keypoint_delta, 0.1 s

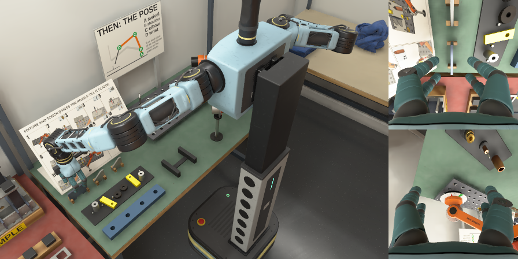R 310 945 1477, -50 87 6, -12 0 -99, 112, tips 19 -66 131, 19 66 131, -19 66 131, -19 -66 131. L -456 1033 764, 0 100 0, 74 0 -67, 50, tips 19 33 131, 19 -33 131, -19 -33 131, -19 33 131. Base. Camera 1987, 0 70 71, 100 1 0

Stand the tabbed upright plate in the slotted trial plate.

R499500500501500500501500500t500500500i500500500m500500500r500500500 L499501500491501509511501490t500490500i500510500m500510500r500490500 B500500500
